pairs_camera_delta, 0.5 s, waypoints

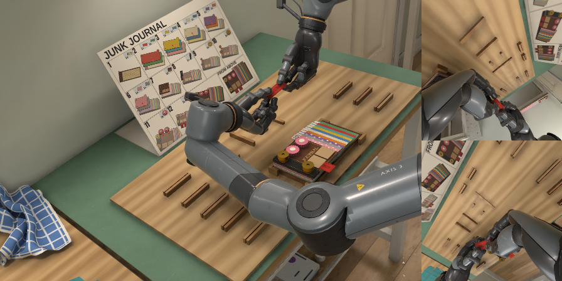R 170 -138 1159, -57 76 -32, 36 58 74, 0, tips 17 39 123, 24 53 125, 6 53 124, -13 42 57. L 134 -101 1146, 66 -64 39, -28 -69 -67, 9, tips 17 -33 123, 24 -58 125, 6 -58 124, -14 -43 57. Base. Camera 1581, -14 -78 -61

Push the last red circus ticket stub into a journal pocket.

R: position x=+0 y=+0 z=+0 thumb thumb_x=+1 thumb_y=+7 thumb_z=-2 index index_x=+0 index_y=-4 index_z=-2 middle middle_x=+0 middle_y=-3 middle_z=-2 ring ring_x=+0 ring_y=+1 ring_z=-1 | L: position x=-5 y=+5 z=-3 grip=+9 thumb thumb_x=+0 thumb_y=+3 thumb_z=+0 index index_x=+0 index_y=-7 index_z=+0 middle middle_x=+0 middle_y=-6 middle_z=+0 ring ring_x=+0 ring_y=+2 ring_z=+9 | base forward=+0 left=+0 turn_left=+0.0
